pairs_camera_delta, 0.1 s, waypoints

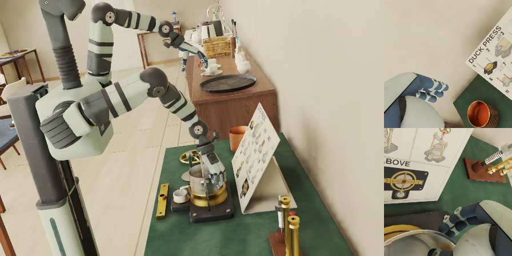R 87 193 1338, -1 84 54, 57 45 -69, 22, tips 12 22 104, 20 58 105, 5 55 105, -8 35 51. L 11 -259 1597, 15 93 34, -99 14 7, 81, tips 13 10 103, 18 -89 104, 3 -89 105, -11 -90 102. Base. Camera 759, -15 -93 -34

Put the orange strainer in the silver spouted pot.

R: position x=+0 y=+0 z=+0 rotation rx=+0.5 ry=-0.2 rz=+0.4 grip=-2 thumb thumb_x=+0 thumb_y=+1 thumb_z=+0 index index_x=+0 index_y=-2 index_z=+0 middle middle_x=+0 middle_y=+0 middle_z=+0 ring ring_x=+0 ring_y=-1 ring_z=+3 | L: position x=+0 y=+0 z=-1 rotation rx=+0.1 ry=+0.0 rz=-0.1 | base forward=+0 left=+0 turn_left=+0.0
